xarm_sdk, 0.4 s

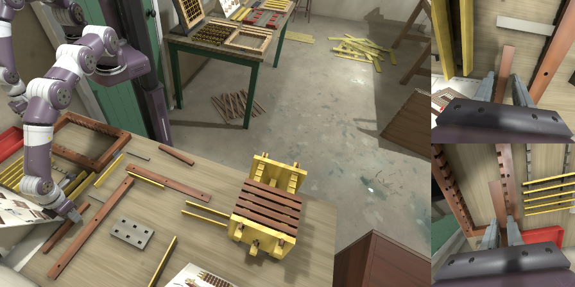R 403 91 165, 0 0 -100, 90 43 1, 20. L 470 524 30, 0 0 -100, -41 91 0, 40. Base. Camera 305 1130 845, -45 -49 -75, -75 66 2
right.set_servo_cartesian([402.6, 91.0, 164.6, 179.7, 0.0, 115.3])
right.set_gripper_position(185)
left.set_servo_cartesian([469.6, 523.7, 30.3, 179.8, -0.1, -156.0])
left.set_gripper_position(365)
base.move(0.0, 0.0, 0.0)

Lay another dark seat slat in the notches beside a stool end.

right.set_servo_cartesian([402.9, 91.2, 164.6, 179.7, 0.0, 115.3])
right.set_gripper_position(0)
left.set_servo_cartesian([470.0, 524.3, 26.4, 179.9, -0.1, -156.0])
left.set_gripper_position(3)
base.move(-0.1, 0.0, 0.0)
